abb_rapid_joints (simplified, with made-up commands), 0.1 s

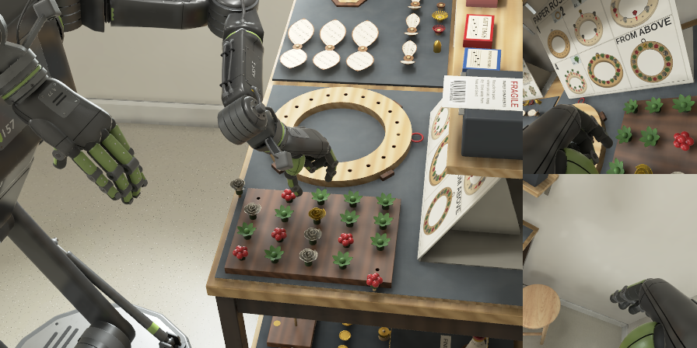R joints 106 45 -51 102 -101 115 -130, 446 -229 499, 0 0 -100, 100 0 0, 96, tips 15 -12 123, 21 106 124, 4 106 125, -13 107 122, -28 104 102. L joints 77 32 -89 96 42 -103 115, 540 194 127, 3 4 -100, -60 -80 -5, 30, tips 15 -16 124, 15 -78 125, 6 -44 74, -10 -40 66, -21 -39 60. Torso joints 451. Base. Camera 1036 -837 1217, -37 63 -68, 90 43 -9
T_ROB_R: MoveAbsJ [105.7,45.4,-51.2,102.4,-100.7,115.3,-130.4], v10, fine, tool0;
T_ROB_R: g_MoveTo 96.0;
T_ROB_R: Set_thumb [15.0,-12.0,123.1];
T_ROB_R: Set_index [21.1,105.6,124.2];
T_ROB_R: Set_middle [4.0,106.2,125.3];
T_ROB_R: Set_ring [-12.5,106.7,121.6];
T_ROB_R: Set_little [-28.1,104.4,102.2];
T_ROB_L: MoveAbsJ [76.7,31.6,-88.7,95.9,42.3,-103.5,114.8], v10, fine, tool0;
T_ROB_L: g_MoveTo 30.3;
T_ROB_L: Set_thumb [14.9,-15.6,124.3];
T_ROB_L: Set_index [15.1,-78.2,125.5];
T_ROB_L: Set_middle [6.2,-43.7,74.5];
T_ROB_L: Set_ring [-9.6,-40.1,66.0];
T_ROB_L: Set_little [-21.4,-39.1,59.6];
Set_torso [451.3];
Set_base [0.0,0.0,0.0];

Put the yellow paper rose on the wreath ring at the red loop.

T_ROB_L: MoveAbsJ [73.9,30.9,-89.6,94.0,40.0,-101.7,116.2], v200, fine, tool0;
T_ROB_L: g_MoveTo 30.1;
T_ROB_L: Set_thumb [14.7,-15.7,124.7];
T_ROB_L: Set_index [15.1,-78.3,125.5];
T_ROB_L: Set_middle [6.2,-43.7,74.6];
T_ROB_L: Set_ring [-9.7,-40.2,65.3];
T_ROB_L: Set_little [-21.3,-39.1,59.7];
Set_base [0.1,0.3,0.0];
